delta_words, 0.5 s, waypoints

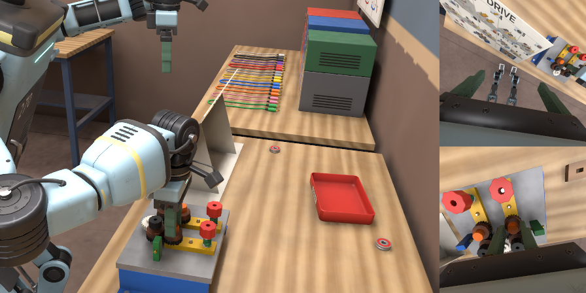R -64 535 706, 0 100 0, -17 0 -99, 30. L -113 285 1022, 0 100 0, 12 0 -99, 110. Base. Camera 654, 2 45 89, 100 -6 0

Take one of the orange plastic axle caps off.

R down 1 tipnear 1 close 30 L right 0 tipaway 0 B500499500
